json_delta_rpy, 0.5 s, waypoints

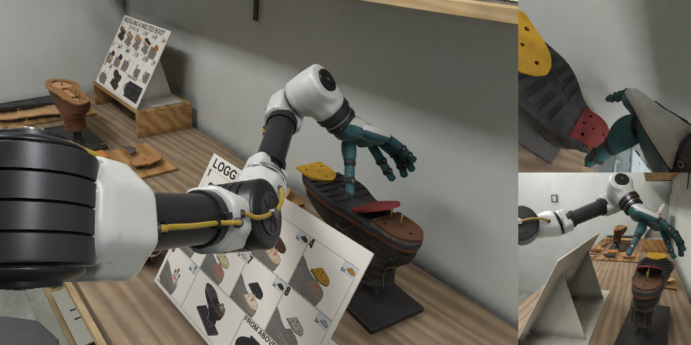R 476 -643 248, -41 -22 -89, 45 -89 1, 96, tips 15 -11 123, 21 109 123, 4 126 120, -16 129 111, -34 117 92. Base. Camera -297 -311 658, 89 -13 -44, -12 -99 4

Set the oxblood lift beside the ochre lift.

{"arm": {"position": {"x": -3.1, "y": -1.9, "z": -6.8}, "rotation": {"roll": 0.0, "pitch": -0.1, "yaw": 0.0}, "grip": 0.93, "thumb": {"thumb_x": 0.0, "thumb_y": 7.0, "thumb_z": 1.0}, "index": {"index_x": -0.1, "index_y": -8.2, "index_z": 2.8}, "middle": {"middle_x": 0.0, "middle_y": -25.0, "middle_z": 5.0}, "ring": {"ring_x": 3.0, "ring_y": -27.0, "ring_z": 11.0}, "little": {"little_x": 6.0, "little_y": -16.0, "little_z": 12.0}}}
